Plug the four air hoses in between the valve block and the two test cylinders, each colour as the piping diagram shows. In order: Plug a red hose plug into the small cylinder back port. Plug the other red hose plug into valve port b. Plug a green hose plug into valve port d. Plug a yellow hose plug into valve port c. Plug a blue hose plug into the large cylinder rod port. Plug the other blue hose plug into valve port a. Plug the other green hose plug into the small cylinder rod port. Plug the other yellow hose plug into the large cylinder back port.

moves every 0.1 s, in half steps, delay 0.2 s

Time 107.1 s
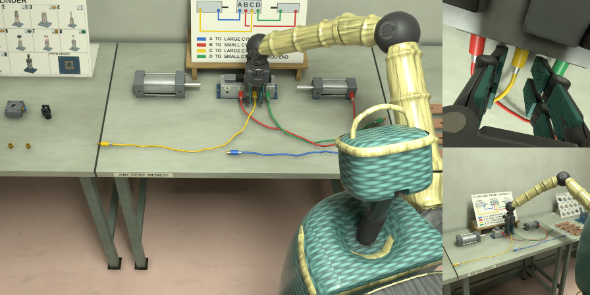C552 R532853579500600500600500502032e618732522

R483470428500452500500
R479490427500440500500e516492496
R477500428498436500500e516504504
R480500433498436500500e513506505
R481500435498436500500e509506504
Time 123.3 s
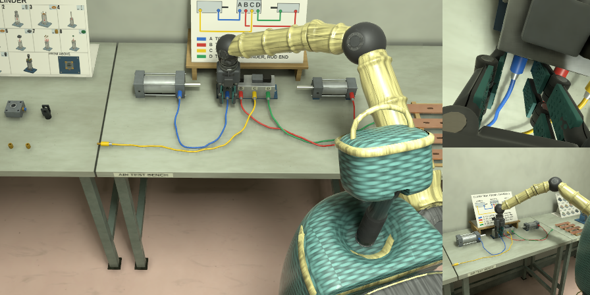C552 R507856581500600500600500501032e598742524

R552452472500502500500e557448488
R588468477498508500500e577448489
R612488483498514500500e587452489
R623500486498522500500e590456486
R626500484498528500500e589456481
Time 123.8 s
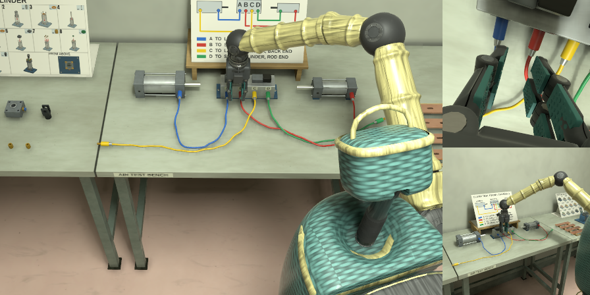C552 R521846575500600500600500497032e614729520

R624500484500530500500e586460478
R624498484500532498500e581462475
R626500484499534498500
R624500484498536500500
R621500485498538500500e572468467
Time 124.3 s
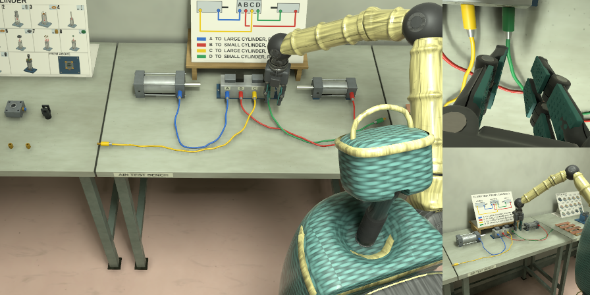C552 R555846571500600501596501470032e637718513

R624498484499538498500e573472465
R626500484499538498500e571474462
R624500484499538498500e568474461
R621498485499536498500e564476460
R621500485500536498500e562478458
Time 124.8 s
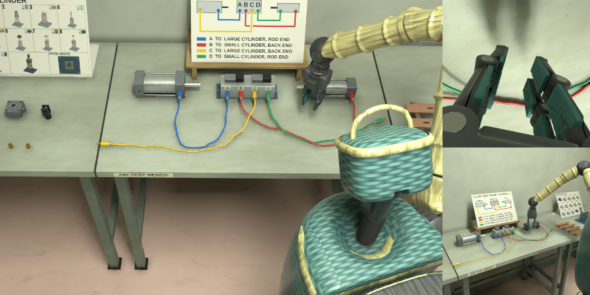C552 R588846567499600500579501439032e658710503

R623500486500534498500e562482458
R623498486499532498500e562486458
R621498485499530498500e562488458
R617502486500526498500e558492459
R598512488500520498500e544498472
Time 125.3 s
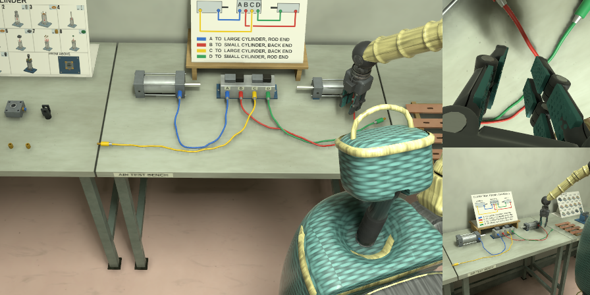C552 R622846563499600500556500417032e676706491

R577522491499512498500
R544530497499506498500
R518530501
R504518499
hold
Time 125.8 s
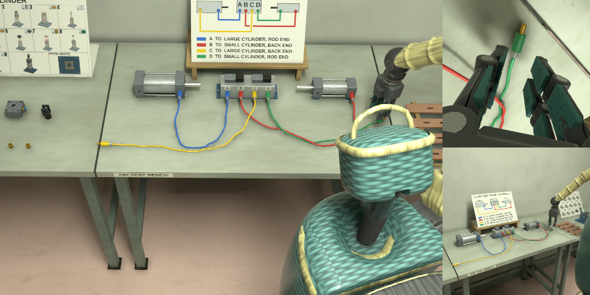C552 R642851561499600500545500410032e684707489

hold
hold
hold
hold
R498500500
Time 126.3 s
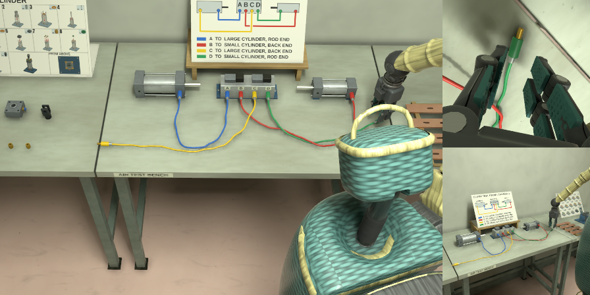C552 R642853560500600500545500411032e683707489

R496500499
hold
hold
hold
R499518504
R499538506e495522528
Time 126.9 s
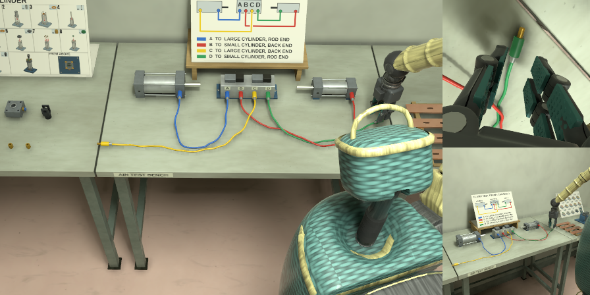C552 R642853560500600500545500411032e683707489

R499548506e494524532
R499542504e491520527
R498530500
R498518500502500500468
hold
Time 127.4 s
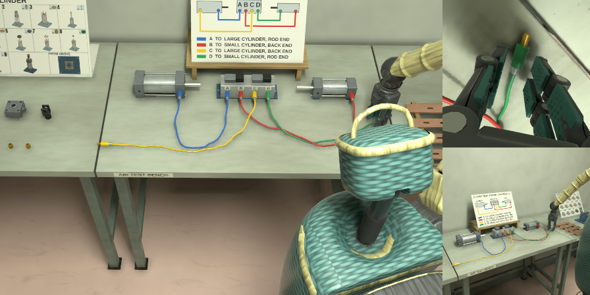C552 R642863562500600499545500411032e680713497

R500502498500500500500
hold
R499498496
R492490483
R485482463500496500500
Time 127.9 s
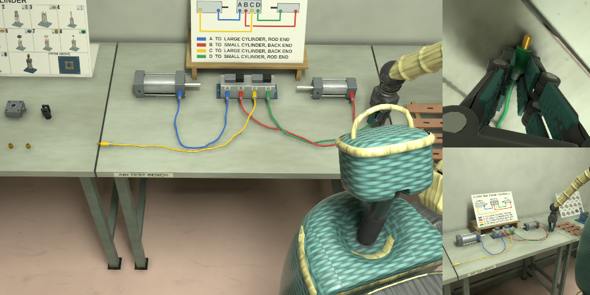C552 R642865562500600500545500411015e680713497

R474470440500484500500e499468465
R466460423500470500500e508464452
R457454409500454500500e516462444
R448452404498442500500e522468446
R436454428498436500500e521482464
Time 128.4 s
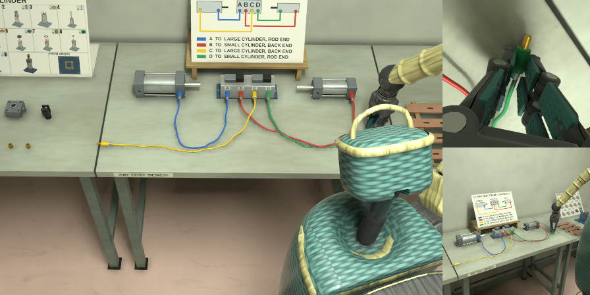C552 R636858547500600501559501419015e680704486

R426462465498434500500e517502492
R422480524498434501500e508530535
R420494573498434501500e497552567
R418502595498438501500e486562581
R415502598500446502500e470558579
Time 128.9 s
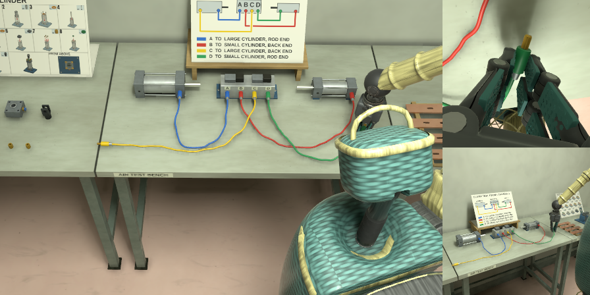C552 R617848539501600500594500467015e681706489

R416500596501466502500e453548573
R420504595502484500500e440540565
R441522586e444540558
R464536576e456542551
R484536554503500503500
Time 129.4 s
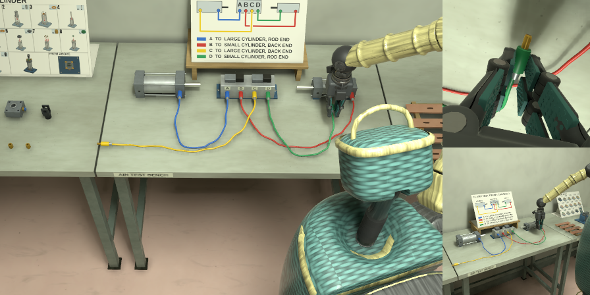C552 R596849565501600499600499501015e669719508

R494528533
R498514516
hold
hold
hold
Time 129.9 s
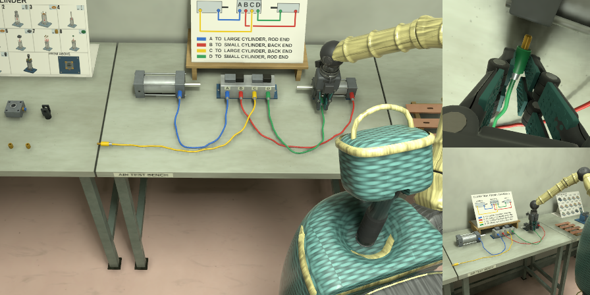C552 R592857575500600500600500501015e665725514

R492500506
R487500511
R491500512
R498498510
R499498510
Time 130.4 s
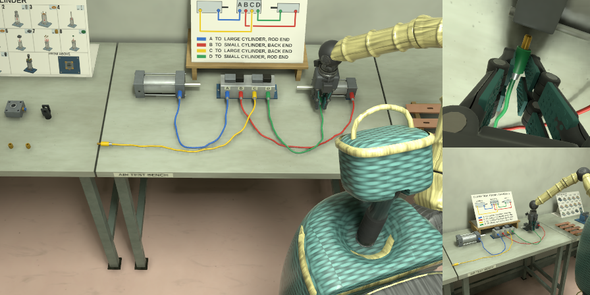C552 R591857577500600500600500501015e663726515

R499498512
R499500514
R500500516
R499500520
R499500520e500510506
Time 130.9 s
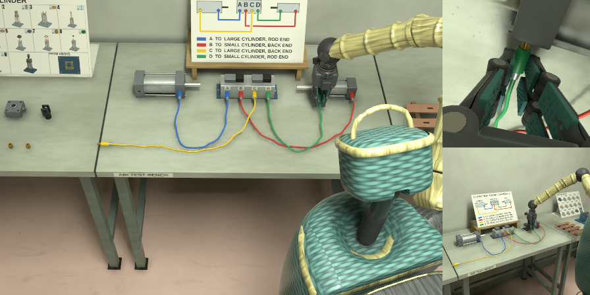C552 R591856580500600499600500501015e662727516

R498500522e500510506
R500500523e499506504
R500500506e500498498
R499500498e501494496
R499500496
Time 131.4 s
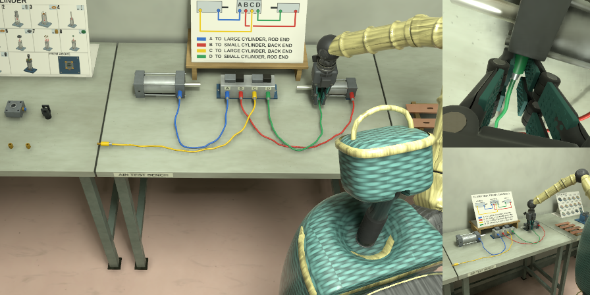C552 R591856582500600499600500501015e663729517

hold
R499498496
hold
R499498496500500500513
R499498498
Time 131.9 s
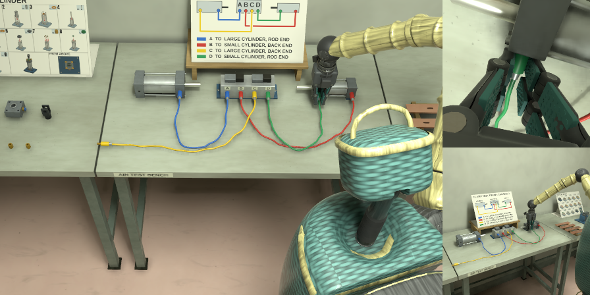C552 R591857582500600500600500501015e663728516

R500498502500500500517
hold
R500498500
R498482491
R490464481
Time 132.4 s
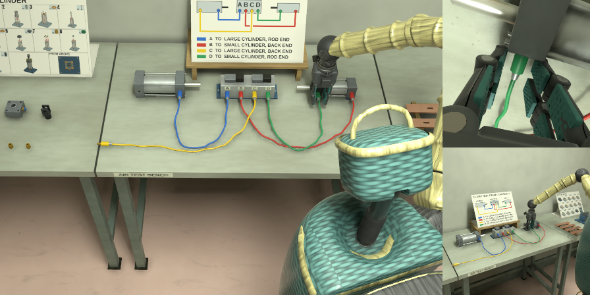C552 R591856582500600500600500501032e663728516

R470450472
R443450465498498500520e475472485
R410468465498492500500e451484500
R388490472500482500500e426496514
R377500473500474500500e417506520
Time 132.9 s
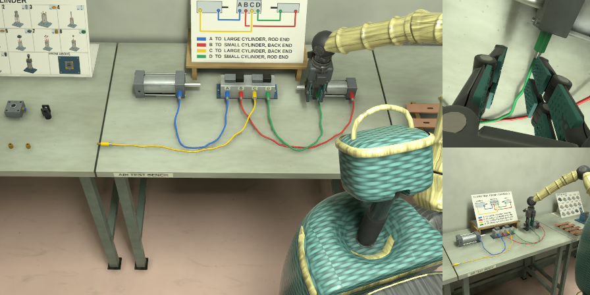C552 R579846575500600500600500503051e657721513

R373500470500470500500e418512521
R375498471500466500500e421516519
R377498471500462500500e421520517
R375502471500460502500e421524517
R377500471500458502500e420526515
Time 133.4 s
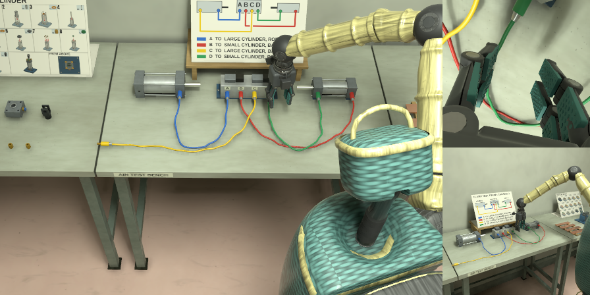C552 R545846567501600500595499532052e634724518

R375498471500458502500e418528512
R377500471500458502500e417532510
R377500473501456502500e416534508
R375500473501456502500e412536505
R375498471500458500500e411540502
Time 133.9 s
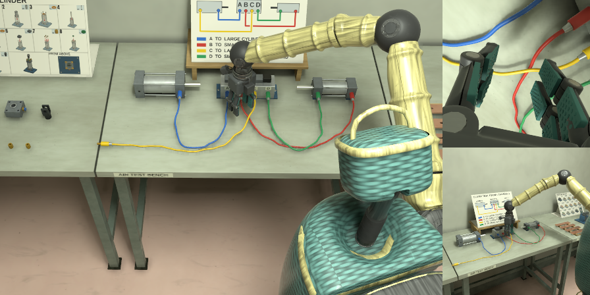C552 R512846559501600500574500567052e611732521

R375498471500458500500e408542497
R375500473501460502500e407544491
R375500472501464502500e404546486
R377500471501466502500e404550482
R381500472502470500500e403550475
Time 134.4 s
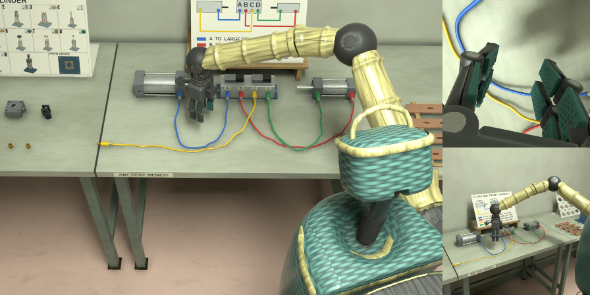C552 R478845552501600499544500590052e585744520

R395502475502478500500
R412500480501486502500
R437498486501492502500
R461498492
R480498497
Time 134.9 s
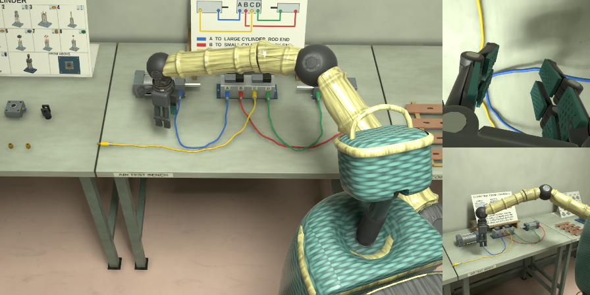C552 R452845545501600500526500597052e563756513

hold
hold
hold
hold
hold
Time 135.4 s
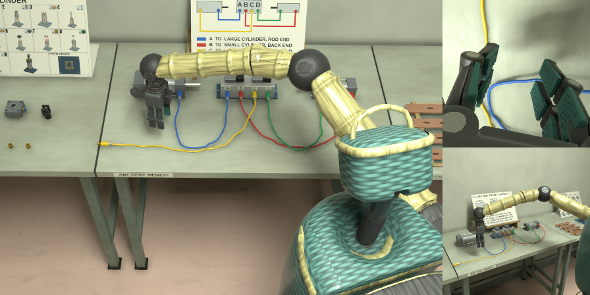C552 R449845545500600500526500597052e561756512

R502500500
hold
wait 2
B504500505
B515500519
R496502501 B528501536
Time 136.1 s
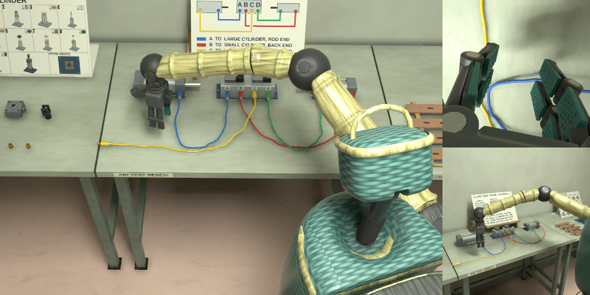C552 R449845545500600500526500597052e560756512

B538502549
R494506498 B543502555
R499500497 B541502551
B533501542
B520501525
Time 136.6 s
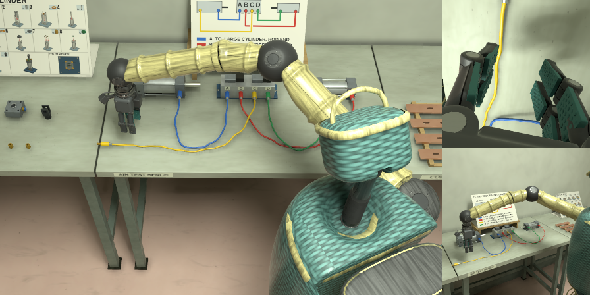C552 R417846537500600500510500599052e529756523

R504496500
R506494501
hold
hold
R498502499
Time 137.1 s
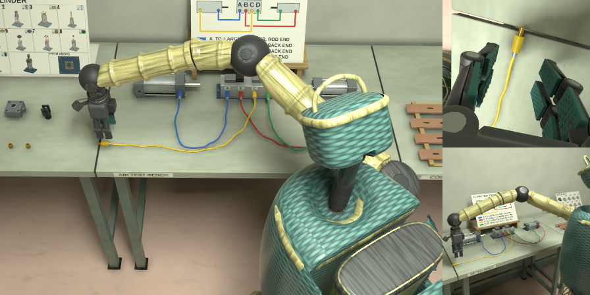C552 R405845533500600500504500600052e521756525

hold
hold
hold
hold
R501520498500498500480
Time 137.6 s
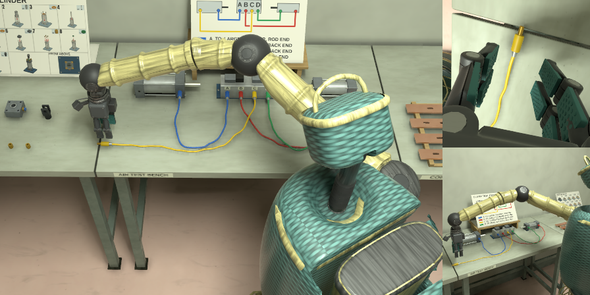C552 R405845533500600500504500600052e521756525

R501542498
R499560497500496500500
R499564497
R501556498500498500500
R500544500e496530507
